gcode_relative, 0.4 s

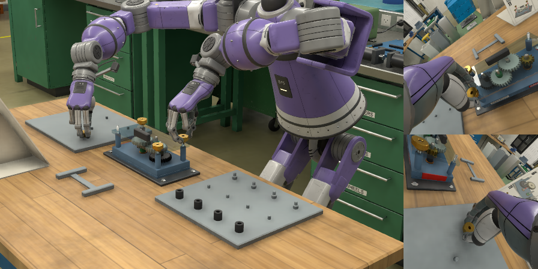R 556 -247 28, 0 0 -100, 70 71 1, 18, tips 15 28 124, 24 61 126, 7 62 125, -10 40 60. L 474 89 96, 0 0 -100, -100 -9 0, 19, tips 15 -30 124, 24 -63 125, 7 -64 125, -10 -43 56. Base. Camera 1408 1311 662, -59 -73 -34, -78 63 1

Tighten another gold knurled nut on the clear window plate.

T1 G91 G1 X0.0 Y-0.1 Z10.0 A0.0 B0.0 C0.5 S3.9
T1 M100 (ring) 0.0 1.0 -1.4
T2 G91 G1 X0.0 Y0.0 Z0.0 A0.0 B0.0 C0.0 S3.6
